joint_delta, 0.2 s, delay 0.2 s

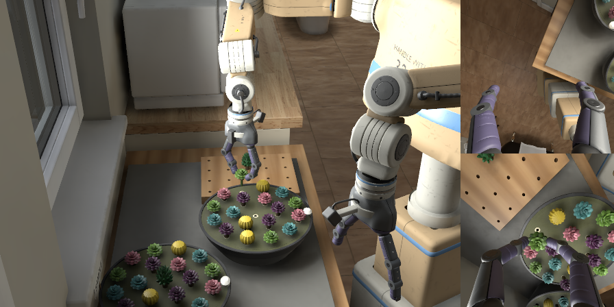R joints 91 42 -112 105 -69 -5 42, 359 -302 151, 0 0 -100, -35 94 0, 26, tips 0 -21 145, 0 22 146. L joints 119 24 -122 96 -68 24 -111, 419 233 299, 0 0 -100, 0 -100 0, 126, tips 0 75 146, 0 -74 147. Torso joints 626. Base. Camera 956 805 982, -39 -76 -53, -88 47 -2

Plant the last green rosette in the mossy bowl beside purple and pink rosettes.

R491501498497508490495485t500524489i500463482 L499500500499500501499500 B500500500
